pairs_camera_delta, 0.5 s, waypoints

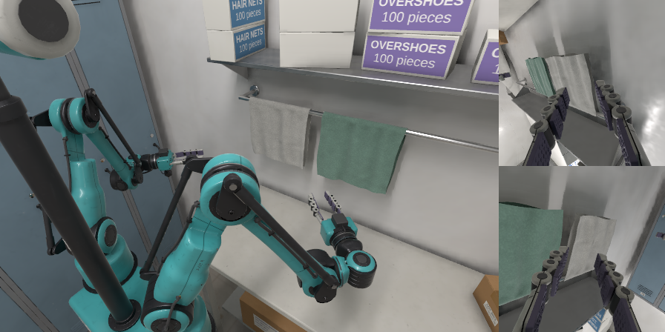R 219 101 859, -14 -55 83, -99 14 -8, 40. L -210 -42 1150, 99 -14 8, -14 -55 83, 40. Camera 868, -7 -83 -56

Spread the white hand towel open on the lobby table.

R: position x=-27 y=-80 z=+165 grip=-1 | L: position x=+198 y=-15 z=+21
